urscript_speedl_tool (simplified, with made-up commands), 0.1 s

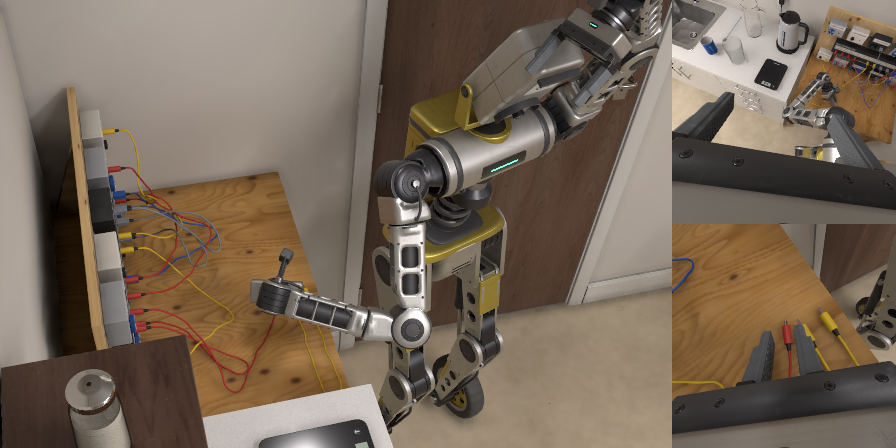R -58 1587 1347, 2 69 72, 100 0 -3, 24. L 411 911 1242, -61 67 -43, -48 12 87, 110. Base. Camera 1646, 3 71 70, 100 -5 0

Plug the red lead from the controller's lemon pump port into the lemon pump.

right: speedl(in_tool([-0.004, 0.006, 0.010, 0.00, 0.00, 0.00]), a=5)
right: rq_move(199)
left: speedl(in_tool([0.000, 0.000, 0.000, 0.00, 0.00, 0.00]), a=5)
left: rq_move(0)
set_base([0.000, 0.000, 0.00])
